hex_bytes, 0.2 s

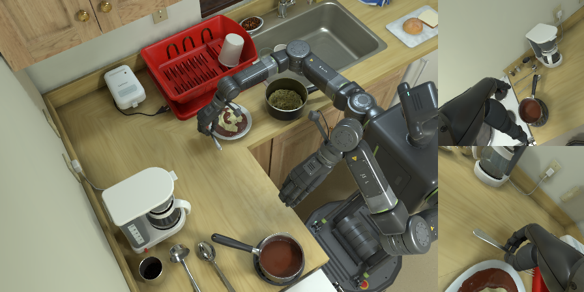R -120 1425 957, -1 100 1, -88 0 -48, 5, tips 15 37 124, 24 57 125, 6 57 125, -10 42 61, -21 40 55. L 165 1065 520, 1 100 0, 86 0 51, 96, tips 15 12 123, 21 -106 124, 4 -106 125, -13 -107 122, -28 -104 102. Camera 1485, -5 85 53, 100 6 0

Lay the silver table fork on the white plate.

7FC75B8087FC8077A6FFF8008008008008008008008008008008008008008008008008057FD800800800000800800800800800800800800800800800800800800800
